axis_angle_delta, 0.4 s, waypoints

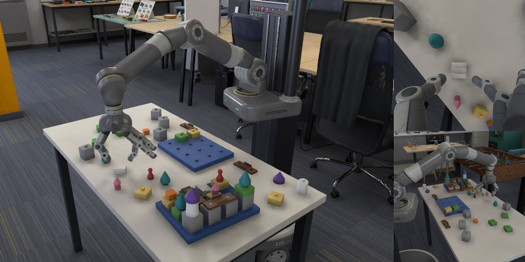R 724 253 68, 0 0 -100, -97 24 0, 58, tips 0 -42 176, 30 125 157, 0 39 178, -30 124 157. Base. Camera 854 1399 684, -32 -85 -42, -94 35 0

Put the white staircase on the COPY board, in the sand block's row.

position: 0.1 0.1 -4.3; rotation: 0.45 -0.76 -0.47 0.1; gripper: 5.9; thumb: 0.0 0.0 0.0; index: 0.0 0.0 0.0; middle: 0.0 0.0 0.0; ring: 0.0 0.0 0.0
base: 0.0 0.0 0.0
